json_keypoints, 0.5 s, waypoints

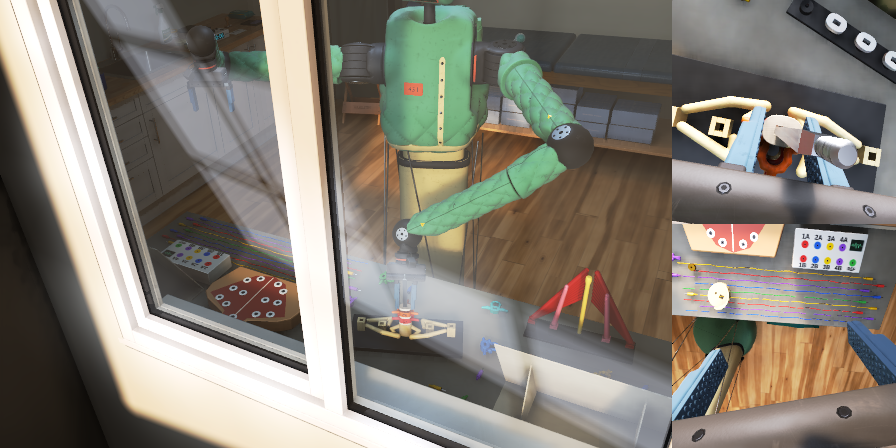R 444 -641 1390, 0 0 -100, 0 -100 0, 110. L 745 -9 910, 51 2 -86, 4 -100 0, 34. Base. Camera 2169 185 2097, -82 -22 -53, -22 97 -7
{"right": {"points": [444.2, -641.2, 1510.4, 443.9, -576.1, 1390.4, 443.9, -706.1, 1390.3]}, "left": {"points": [684.0, -11.6, 1012.6, 746.6, -36.1, 909.6, 744.4, 17.7, 909.5]}, "base": [0.0, 0.0, 0.000]}

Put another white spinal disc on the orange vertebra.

{"right": {"points": [443.8, -640.9, 1510.5, 443.7, -575.9, 1390.6, 443.6, -705.9, 1390.5]}, "left": {"points": [683.5, -11.4, 1007.6, 746.4, -43.5, 904.7, 743.6, 25.2, 904.5]}, "base": [0.0, -0.1, 0.000]}
